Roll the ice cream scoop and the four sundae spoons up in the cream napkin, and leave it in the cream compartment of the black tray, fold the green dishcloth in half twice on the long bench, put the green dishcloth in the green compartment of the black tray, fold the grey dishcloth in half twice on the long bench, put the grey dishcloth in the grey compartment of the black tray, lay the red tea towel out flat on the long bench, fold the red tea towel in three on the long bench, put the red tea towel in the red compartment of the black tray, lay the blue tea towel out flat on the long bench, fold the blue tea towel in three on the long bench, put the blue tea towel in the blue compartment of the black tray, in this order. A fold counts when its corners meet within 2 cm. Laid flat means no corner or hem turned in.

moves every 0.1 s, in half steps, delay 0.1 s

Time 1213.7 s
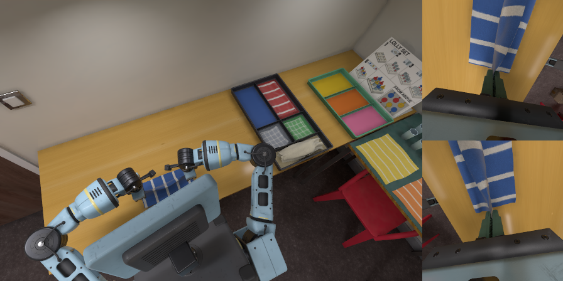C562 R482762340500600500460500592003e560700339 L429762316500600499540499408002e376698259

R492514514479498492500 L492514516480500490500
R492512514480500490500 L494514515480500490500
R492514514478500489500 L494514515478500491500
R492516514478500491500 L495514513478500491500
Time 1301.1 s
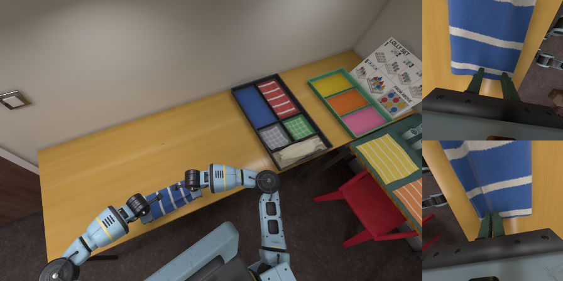C562 R490779321500600500459500591005e566716316 L436779295499600501541502409038e388708236

L494488521497500501500
L490496526
L491500522
L492500514
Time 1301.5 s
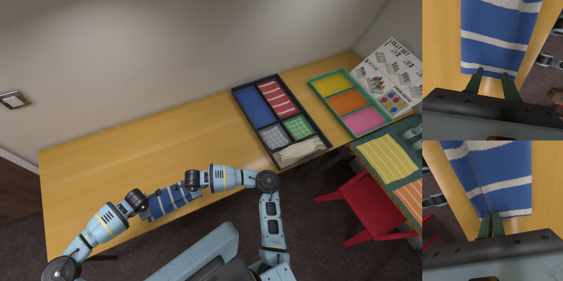C562 R490779321500600501459500591005e566716316 L435776299499600500541500409042e390707238

L497500507
L499500504500500500503
hold
L499502502500500500495
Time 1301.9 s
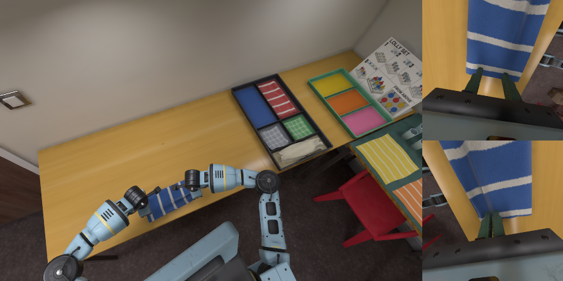C562 R490779321500600500459500591005e566716316 L434776301499600500540500409045e391708238

hold
hold
hold
L500504500
L499508502
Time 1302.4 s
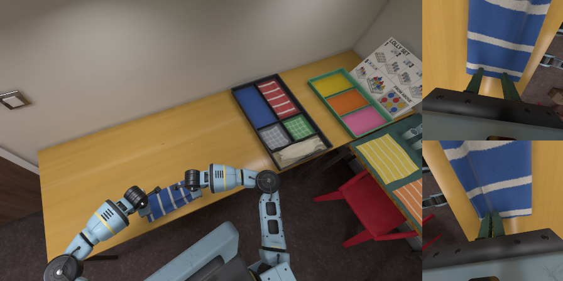C562 R490779321500600500459500591005e566716316 L434776301499600500541500409040e391708239

L499514504
L500516504501500498500
L499514502
L499510502
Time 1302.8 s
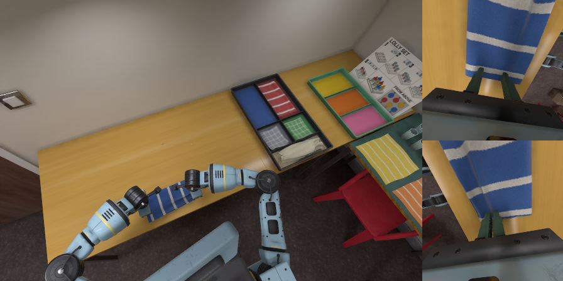C562 R490779321500600500459500591005e566716316 L434778301499600500540500409040e391709239

hold
L499504502
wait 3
L500506500
hold
L500508500
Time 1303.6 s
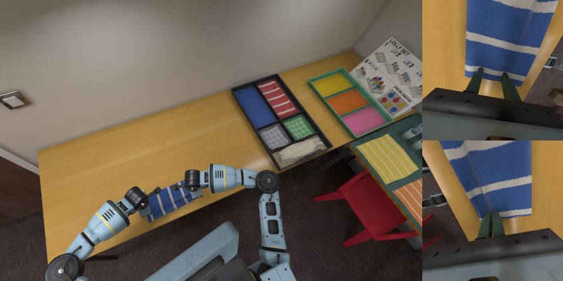C562 R490779321500600501459499591005e566716316 L434779301500600500541501409040e391710239

hold
hold
L500510500498500499496
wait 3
L500510500500500500496
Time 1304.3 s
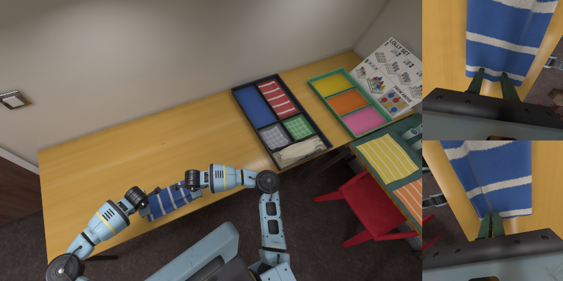C562 R490779321500600501459499591005e566716316 L434779301500600500541500409036e391710239

hold
L500510500498500499495
hold
hold
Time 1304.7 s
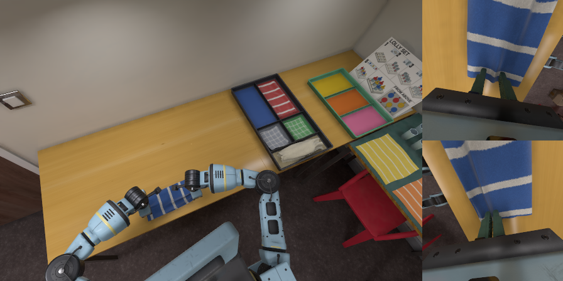C562 R490779321500600501459499591005e566716316 L434779301500600500541500409028e391710239

hold
L500508500
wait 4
L500508500500500500500
L500508500500500500503
hold
L500508500502500501506
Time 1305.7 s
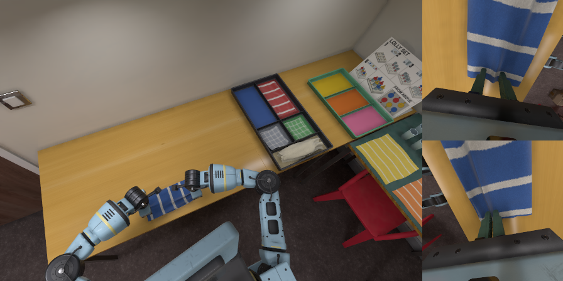C562 R490779321500600501459499591005e566716316 L434779301500600500541500409028e391710239

hold
L499508502500500500509
L499506502
hold
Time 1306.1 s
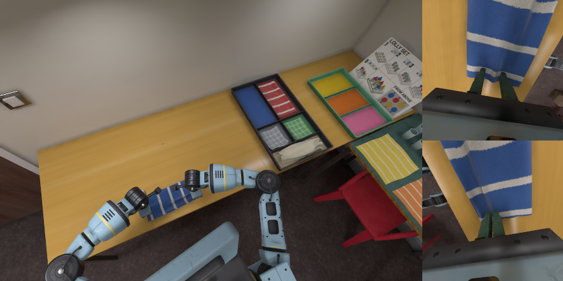C562 R490779321500600501459499591005e566716316 L434779301499600501541501409037e391710239

hold
L500508500500500500503
hold
L500506500
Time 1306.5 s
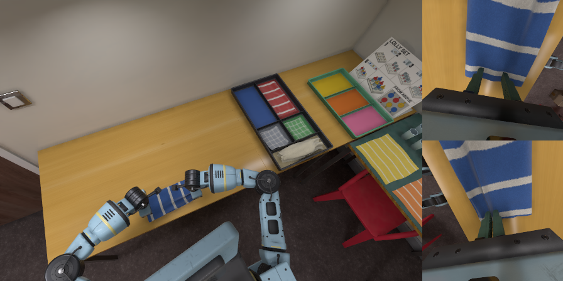C562 R490779321500600501459500591005e566716316 L434779301499600501541501409040e391710239

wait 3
L501502498
L500496496500498500505
L500488496
L499482497500500500508
L501486496
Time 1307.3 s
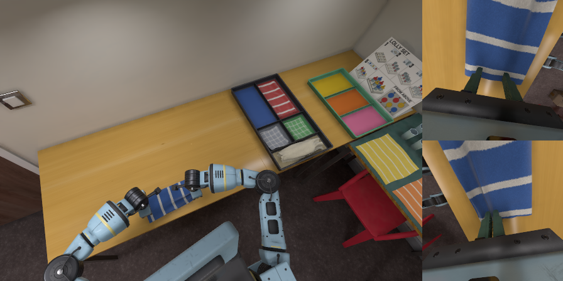C562 R490779321500600500459500591005e566716316 L434778301499600501541501409045e390709238

L502492494498500499511
L502496494
L502496494500500500506
L502498494
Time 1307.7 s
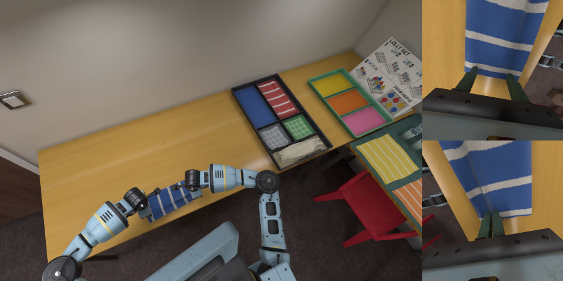C562 R490779321500600500459500591005e566716316 L434776299499600500541501409064e390708238

L501498496
L502500501498500499500
hold
hold
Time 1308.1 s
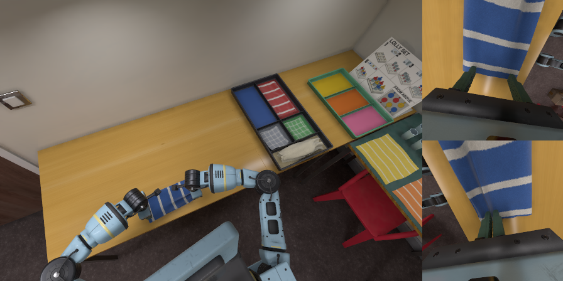C562 R490779321500600500459500591005e566716316 L434775298499600500541501409070e390708237

L500500500
L500502500
L499506502
L499510502
L501514503
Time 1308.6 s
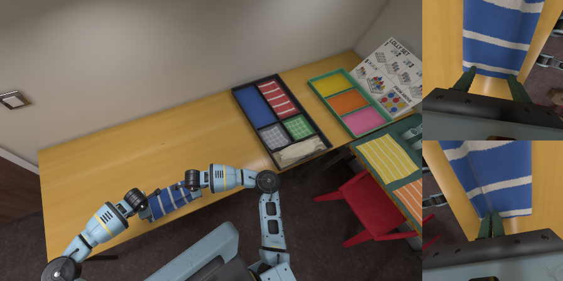C562 R490779321500600500459500591005e566716316 L435776299500600500541500409070e390708237

L501516503
L499514502
L499510502
L500506500
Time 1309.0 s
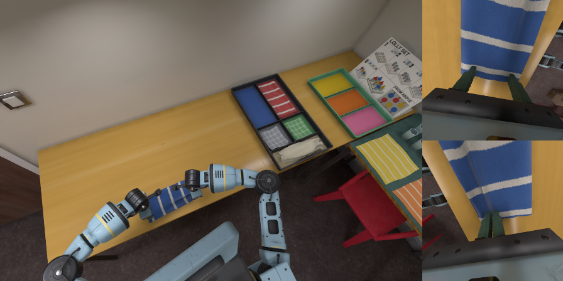C562 R490779321500600500459500591005e566716316 L435779299500600500541500409070e390710238

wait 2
L499502502
hold
L500504500
L500506500
L499508502
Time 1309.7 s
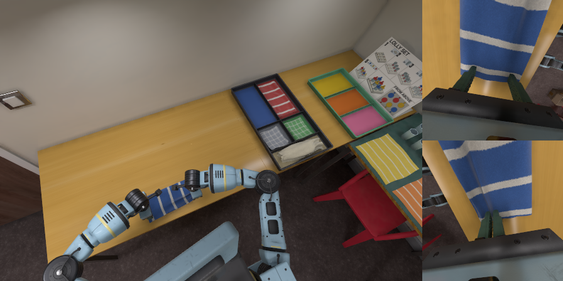C562 R490779321500600501459500591005e566716316 L435779299500600500541500409070e390710238

hold
hold
L500508500500500500496
hold
L499508502500500500497
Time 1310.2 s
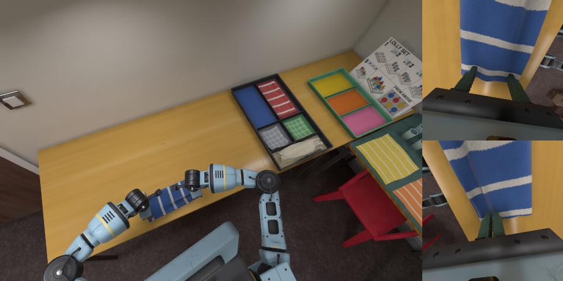C562 R490779321500600501459499591005e566716316 L435779299500600500541500409066e390710238

L499508502500500500490
L497508501500500500497
L498508499500500500505
hold
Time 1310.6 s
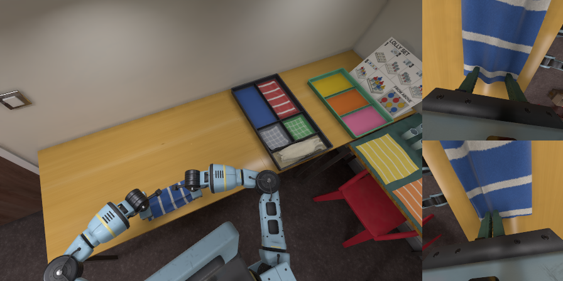C562 R490779321500600501459499591005e566716316 L435779299500600500541500409061e390710238

hold
L500510500500500500497
hold
L500508500500500500497
hold
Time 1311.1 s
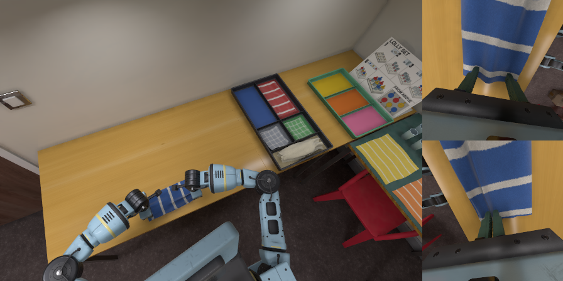C562 R490779321500600501459499591005e566716316 L435779299500600501541501409059e390710238

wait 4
L499508502500500500495
hold
hold
L497508501500500500497
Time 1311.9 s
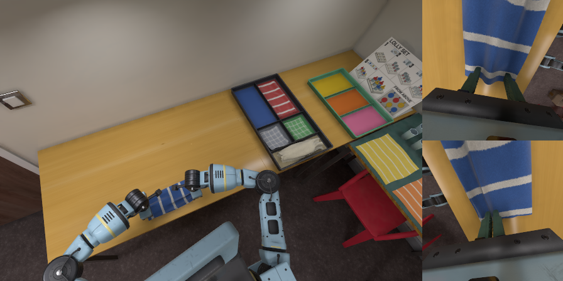C562 R490779321500600501459499591005e566716316 L435779299500600501541501409051e390710238

hold
hold
L500508500500500500496
hold
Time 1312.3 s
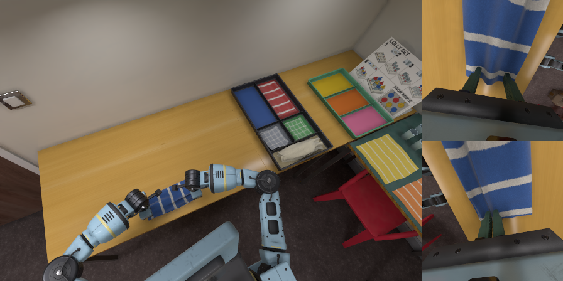C562 R490779321500600501459499591005e566716316 L435779299500600501541501409049e390710238

L499510502500500500497
hold
L500508500500500500496
hold
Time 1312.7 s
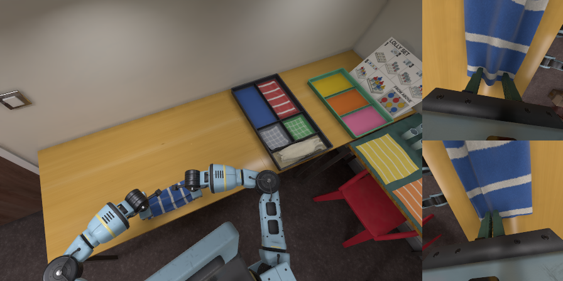C562 R490779321500600501459499591005e566716316 L435779299500600501541501409042e390710238

L497508501500500500497
hold
L499508502499500502496
hold
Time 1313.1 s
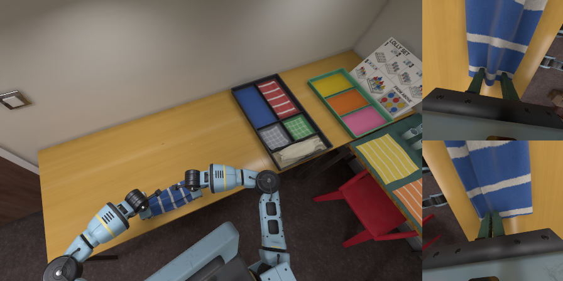C562 R490779321500600501459499591005e566716316 L435779299500600501541501409036e389710238

L500508500500500500497
hold
L497508501500500500496
hold
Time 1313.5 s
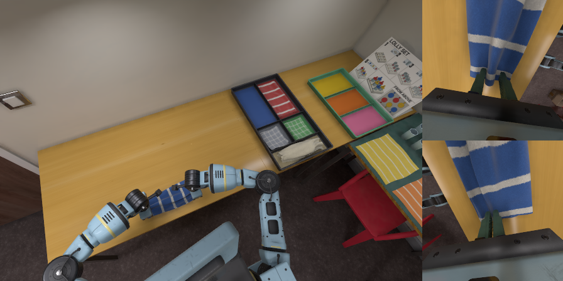C562 R490779321500600501459499591005e566716316 L435779299500600501541501409029e390710238

L499510502500500500497
hold
L500508500500500500496
hold
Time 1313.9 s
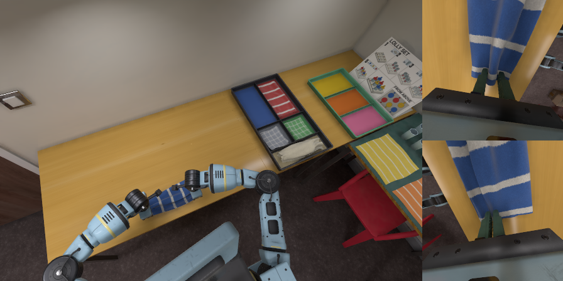C562 R490779321500600501459499591005e566716316 L435779299500600501541501409023e390710238

L499508502498500499497
hold
L499508502500500500495
hold
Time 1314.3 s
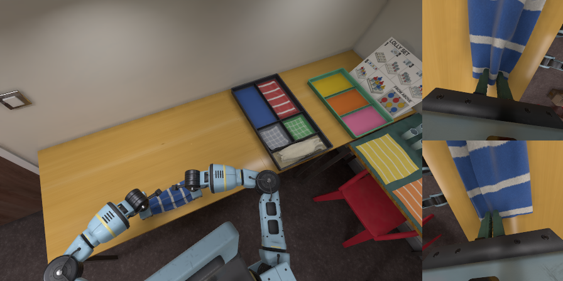C562 R490779321500600501459499591005e566716316 L435779299500600500541500409018e390710238

L498508499
hold
L500508500500500500494
hold
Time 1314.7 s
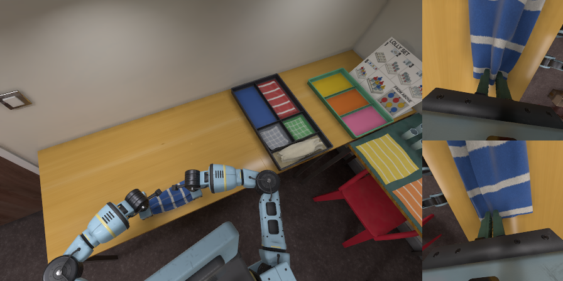C562 R490779321500600501459499591005e566716316 L435779299500600501541501409010e390710238

L498510499500500500497
hold
L498508499497500501497
hold
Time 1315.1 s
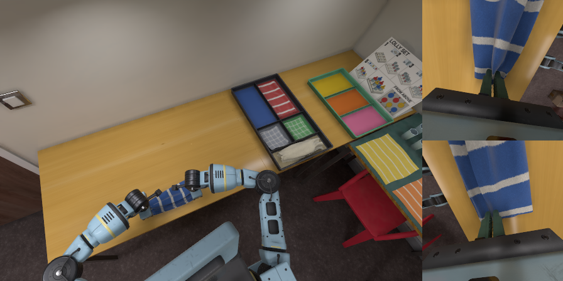C562 R490779321500600501459499591005e566716316 L435779299500600501541501409006e389710238

hold
L498508499500500500500
hold
hold
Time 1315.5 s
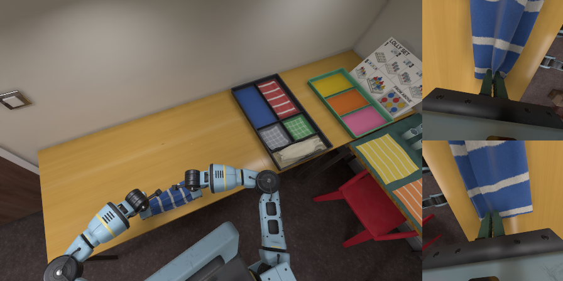C562 R490779321500600501459499591005e566716316 L435779299500600501541501409006e390710238

hold
L498510499
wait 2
R500502500 L498502499
R500494500 L498494499
R499480502 L500482500
R500468500 L502472501
R502464501 L502468501
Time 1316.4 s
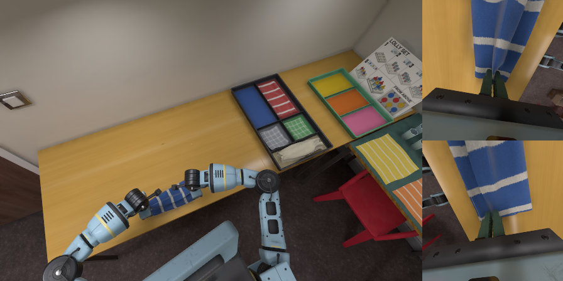C562 R490777322500600500459500591005e566715316 L435778299500600500541500409005e389710237

R503466499498502499500 L499468502498502499500
R503468499 L497468501
R501468498 L500468500
R500468500 L501468498
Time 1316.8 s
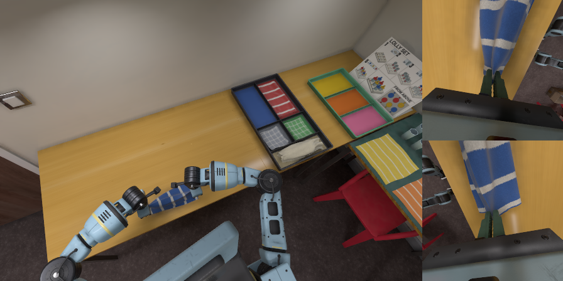C562 R490770322500600500460500592005e567712315 L435771299500600499540499408005e390707237

R500468500 L501466498
R497468501 L500466500
R498468499 L499468502
R500476500 L499474502
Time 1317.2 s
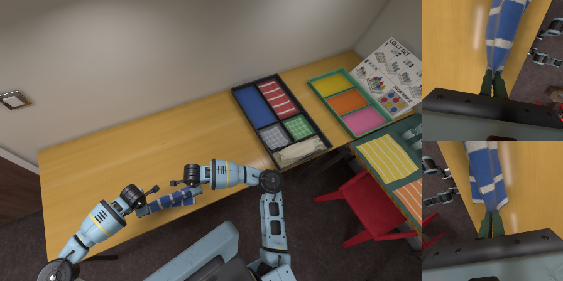C562 R490763322500600500460500592005e566709315 L435763299500600500540500408005e390703236

R501484503 L500482500
R501492503 L498490499
R500496500
L500500500
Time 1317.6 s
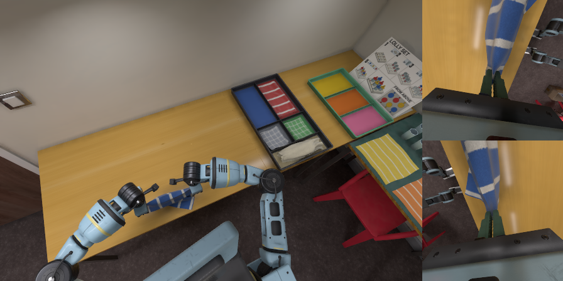C562 R490759322500600500460500592005e566707315 L435759299500600499540500408005e390702236

hold
hold
hold
R495502502 L496502500
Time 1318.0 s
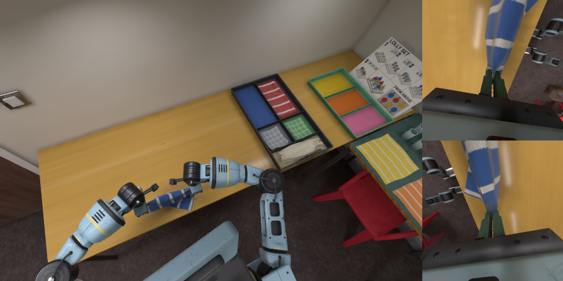C562 R490758322500600500460500592005e566707315 L435759299500600499540500408005e390702236

R488502504 L490504498
R481502504500498500500 L482508497
R477502504 L476512495
R473502504 L474512494
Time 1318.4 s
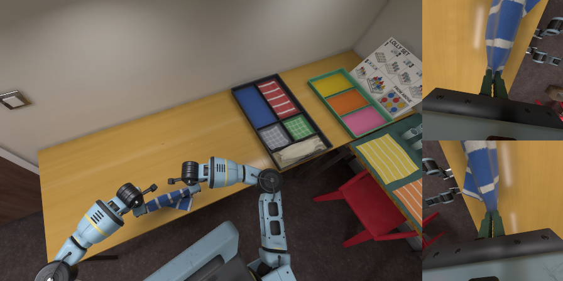C562 R488759322500600500459500591005e564707315 L432760299500600500540500408005e389702235

R470502506 L477512493e488498487
R470502506 L479512494e490498487
R472502506 L479512494502498501500
R472506506 L480512490
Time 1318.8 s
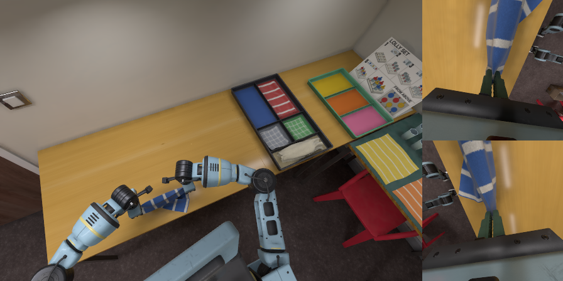C562 R481759323500600500459500591005e558707314 L427762297500600500540500408005e387703232

R470502506 L480508490
R471504504 L479512492
R471504504 L481512493
R473504504 L481510493
